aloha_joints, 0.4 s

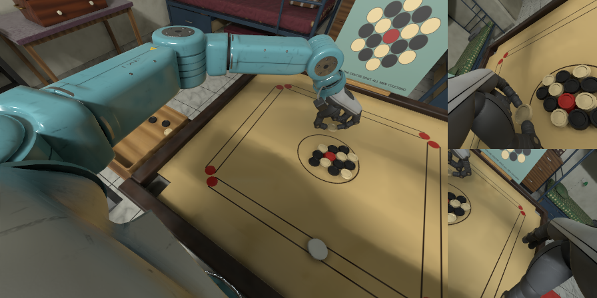R joints 86 50 -46 132 -123 105 -117, 526 -212 870, 0 0 -100, 100 0 0, 96, tips 15 -12 123, 21 106 124, 4 106 125. L joints 102 25 -87 74 84 -51 -2, 685 62 757, 0 0 -100, -64 77 0, 14, tips 17 -26 106, 17 -67 107, 7 -44 64. Torso joints 105. Camera 222 49 1143, 44 40 -81, 67 -74 0
[1.787, 0.436, -1.517, 1.289, 1.473, -0.890, -0.030, 0.15, 0.017, -0.026, 0.106, 0.017, -0.067, 0.107, 0.007, -0.044, 0.064, 1.494, 0.875, -0.811, 2.305, -2.141, 1.834, -2.044, 1.00, 0.015, -0.012, 0.123, 0.021, 0.106, 0.124, 0.004, 0.106, 0.125, 0.105]

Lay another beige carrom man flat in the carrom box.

[1.803, 0.773, -1.526, 1.661, 1.443, -0.902, 0.073, 0.11, 0.018, -0.028, 0.105, 0.017, -0.062, 0.106, 0.007, -0.044, 0.064, 1.494, 0.874, -0.812, 2.305, -2.143, 1.834, -2.044, 1.00, 0.015, -0.012, 0.123, 0.021, 0.106, 0.124, 0.004, 0.106, 0.125, 0.105]
